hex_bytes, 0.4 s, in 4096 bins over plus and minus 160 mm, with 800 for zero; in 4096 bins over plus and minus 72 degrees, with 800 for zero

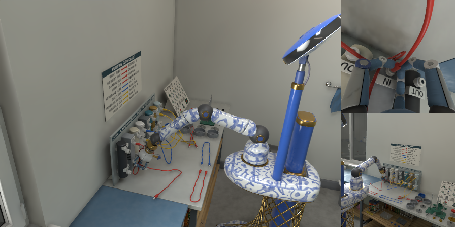R -179 1080 1503, -46 88 14, -29 0 -96, 8, tips 0 -15 132, 10 8 130, -2 9 130. Base. Camera 1158, 1 43 90, 100 -2 0

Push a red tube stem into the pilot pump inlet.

86C80D7BA800800800FFF8007338978D18798E173C87C8E1807801800
